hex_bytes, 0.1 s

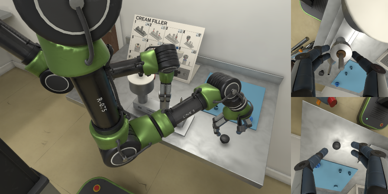R 282 630 432, 0 100 0, -100 0 6, 58, tips 0 -38 146, 12 37 146, -12 37 146. L 59 594 602, -1 100 -1, 12 1 99, 52, tips 0 38 145, 12 -32 146, -12 -30 146. Base. Camera 754, -3 71 70, 100 4 0

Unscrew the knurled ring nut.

8008008008008008008968008008008008008008008008008008008007FB7F9AD0944800800800800800800800800800800800800
